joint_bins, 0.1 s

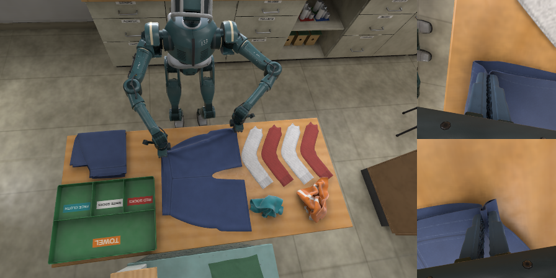R joints 84 23 -94 50 -90 82 -63, 614 -209 46, 0 1 -100, -100 0 0, 8. L joints 87 44 -100 91 -92 78 -43, 500 228 45, 0 0 -100, 100 0 0, 3. Torso joints 355. Base. Camera 1067 -107 1323, -37 12 -92, 12 99 8

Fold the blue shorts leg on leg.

129 134 128 140 127 128 134 10 129 131 128 134 127 128 131 14 128 128 128 128
